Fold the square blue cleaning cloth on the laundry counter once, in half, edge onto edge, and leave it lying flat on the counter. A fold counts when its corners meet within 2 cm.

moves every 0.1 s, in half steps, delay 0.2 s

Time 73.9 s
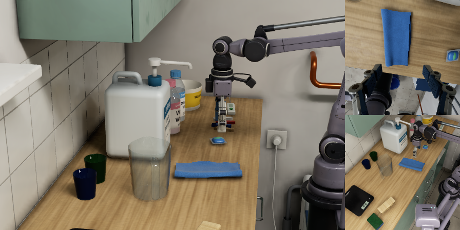C520 R539654654500600500498500600086

hold
hold
hold
hold
hold
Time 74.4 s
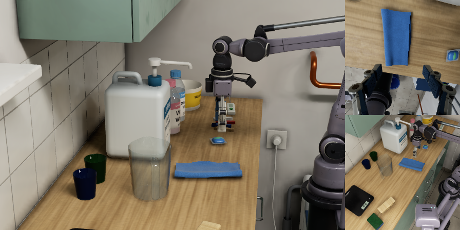C520 R539654654500600500498500600086

hold
hold
hold
hold
hold
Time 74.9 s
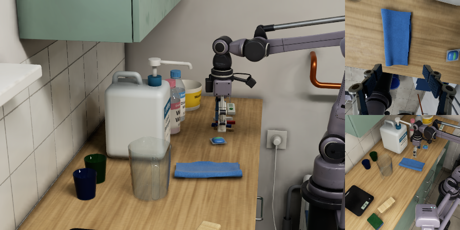C520 R539654654500600500498500600086

done
